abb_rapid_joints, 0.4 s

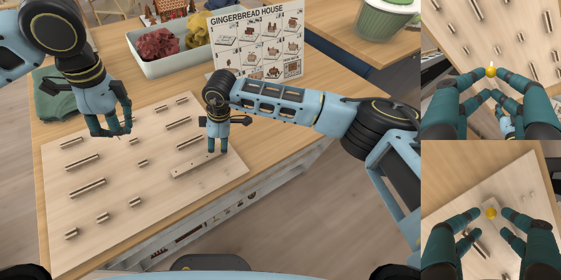R joints 75 18 -88 86 -104 86 68, 472 -20 62, 0 0 -100, -100 0 0, 30, tips 19 -23 131, 19 23 131, -19 23 131, -19 -23 131. L joints 84 57 -68 121 96 -106 -116, 397 203 240, 1 0 -100, 100 0 1, 13, tips 18 15 131, 19 -15 131, -19 -7 129, -19 7 128. Torso joints 731. Base. Head 0 55. Camera 126 1 580, 57 0 -82, 0 -100 0
T_ROB_R: MoveAbsJ [75.1,17.7,-88.2,85.6,-104.1,86.0,68.5], vmax, fine, tool0;
T_ROB_R: g_MoveTo 29.7;
T_ROB_R: Set_thumb [18.6,-23.0,131.3];
T_ROB_R: Set_index [18.6,23.0,130.9];
T_ROB_R: Set_middle [-18.6,22.6,131.0];
T_ROB_R: Set_ring [-18.6,-22.8,131.2];
T_ROB_L: MoveAbsJ [84.1,57.1,-67.8,121.2,95.8,-106.4,-115.8], vmax, fine, tool0;
T_ROB_L: g_MoveTo 13.1;
T_ROB_L: Set_thumb [18.5,14.5,130.6];
T_ROB_L: Set_index [18.6,-14.8,131.0];
T_ROB_L: Set_middle [-18.6,-6.7,128.5];
T_ROB_L: Set_ring [-18.6,7.2,128.4];
Set_torso [731.3];
Set_base [0.0,0.0,0.0];
Set_head [0.0,55.1];

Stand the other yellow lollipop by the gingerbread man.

T_ROB_R: MoveAbsJ [75.1,17.2,-88.2,85.0,-104.2,86.0,68.3], vmax, fine, tool0;
T_ROB_R: g_MoveTo 30.7;
T_ROB_R: Set_thumb [18.6,-23.5,131.4];
T_ROB_R: Set_index [18.6,23.6,130.8];
T_ROB_R: Set_middle [-18.6,22.6,130.9];
T_ROB_R: Set_ring [-18.6,-23.2,131.2];
T_ROB_L: g_MoveTo 0.0;
T_ROB_L: Set_thumb [18.5,9.0,128.7];
T_ROB_L: Set_index [18.6,-5.6,127.5];
T_ROB_L: Set_middle [-18.6,-4.9,127.9];
T_ROB_L: Set_ring [-18.6,5.3,127.7];
